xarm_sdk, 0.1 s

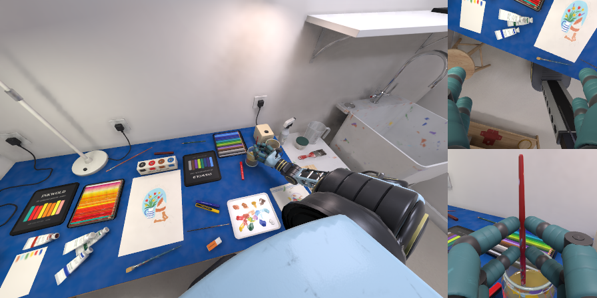R 450 -478 146, 99 14 0, 14 -99 0, 3, tips 19 -10 131, 19 9 131, -19 10 131, -19 -10 131. L 465 327 524, 0 0 -100, 0 -100 0, 112, tips 19 66 131, 19 -66 131, -19 -66 131, -19 66 131. Base. Head -34 49. Camera 117 -45 732, 54 -37 -75, -56 -83 0
right.set_servo_cartesian([450.0, -477.9, 145.9, 85.3, -89.9, 102.7])
right.set_gripper_position(21)
right.move_thumb(18.6, -9.6, 131.0)
right.move_index(18.6, 9.4, 131.4)
right.move_middle(-18.6, 10.1, 130.7)
right.move_ring(-18.6, -9.8, 131.1)
left.set_servo_cartesian([465.4, 326.8, 524.3, 180.0, 0.1, 0.0])
left.set_gripper_position(850)
left.move_thumb(18.6, 66.1, 131.1)
left.move_index(18.6, -66.1, 131.0)
left.move_middle(-18.6, -66.1, 131.0)
left.move_ring(-18.6, 66.1, 131.1)
base.move(0.0, 0.0, 0.0)
head.move(-34.3, 48.8)

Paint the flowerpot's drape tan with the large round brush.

right.set_servo_cartesian([453.7, -489.7, 145.7, 46.2, -89.9, 141.8])
right.set_gripper_position(2)
right.move_thumb(18.6, -6.3, 129.5)
right.move_index(18.6, 4.4, 129.4)
right.move_middle(-18.6, 5.6, 129.5)
right.move_ring(-18.6, -5.2, 129.6)
left.set_servo_cartesian([465.6, 326.6, 524.3, 180.0, 0.1, 0.0])
base.move(0.1, 0.1, 0.0)
